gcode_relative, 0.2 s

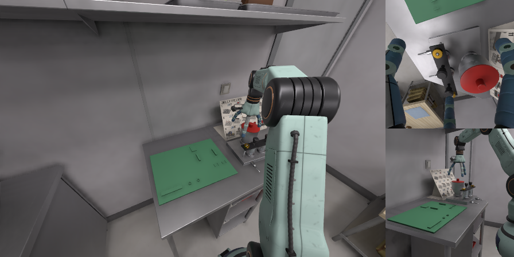R 408 -369 248, 0 -1 -100, 60 -80 1, 142, tips 0 -80 147, 71 41 147, -71 41 146. Base. Camera 48 168 665, 70 -39 -60, -49 -87 0

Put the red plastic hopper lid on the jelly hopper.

G91 G1 X-13.3 Y26.3 Z-2.0 A0.3 B-0.2 C6.6 S142.1
M100 (thumb) 0.0 1.2 0.1
